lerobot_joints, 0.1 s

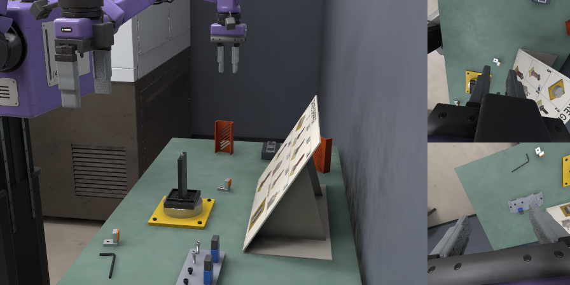R joints 170 -14 -33 113 41 -79 -17, 398 -385 398, 0 0 -100, 0 100 0, 94. L joints 142 63 46 111 79 104 -76, 456 301 325, 0 -1 -100, 99 12 0, 28. Torso joints 823. Base. Camera 838 -1147 593, -27 91 -31, 96 28 0
{"right_j1.pos": 169.6, "right_j2.pos": -13.9, "right_j3.pos": -33.0, "right_j4.pos": 113.3, "right_j5.pos": 41.3, "right_j6.pos": -78.6, "right_j7.pos": -17.0, "right_grip.pos": 100, "left_j1.pos": 141.7, "left_j2.pos": 62.7, "left_j3.pos": 46.0, "left_j4.pos": 111.5, "left_j5.pos": 79.2, "left_j6.pos": 103.8, "left_j7.pos": -76.4, "left_grip.pos": 30, "t1.pos": 822.9, "forward.pos": 0.0, "left.pos": 0.0, "turn_left.pos": 0.0}

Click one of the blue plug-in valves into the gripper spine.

{"right_j1.pos": 169.5, "right_j2.pos": -13.9, "right_j3.pos": -33.0, "right_j4.pos": 113.3, "right_j5.pos": 41.2, "right_j6.pos": -78.6, "right_j7.pos": -17.1, "right_grip.pos": 100, "left_j1.pos": 144.5, "left_j2.pos": 64.9, "left_j3.pos": 43.1, "left_j4.pos": 108.7, "left_j5.pos": 76.8, "left_j6.pos": 107.0, "left_j7.pos": -82.8, "left_grip.pos": 30, "t1.pos": 822.9, "forward.pos": 0.1, "left.pos": 0.0, "turn_left.pos": 0.0}
